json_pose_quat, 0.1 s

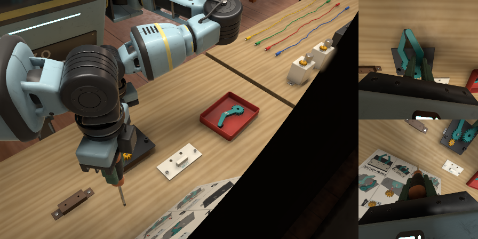R 550 -38 249, 0 0 -100, -71 71 0, 29. L 316 76 87, 1 0 -100, 14 99 0, 15. Base. Camera 838 -115 688, -53 42 -74, 60 80 2
{"right": {"position": [0.550, -0.038, 0.249], "rotation": [0.001, -0.384, 0.923, -0.001], "gripper": 0.029}, "left": {"position": [0.316, 0.076, 0.087], "rotation": [0.002, 0.071, 0.997, 0.002], "gripper": 0.015}, "base": [0.000, 0.000, 0.000]}

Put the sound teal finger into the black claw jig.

{"right": {"gripper": 0.000}, "left": {"position": [0.317, 0.085, 0.079], "rotation": [0.002, 0.090, 0.996, 0.002], "gripper": 0.000}}
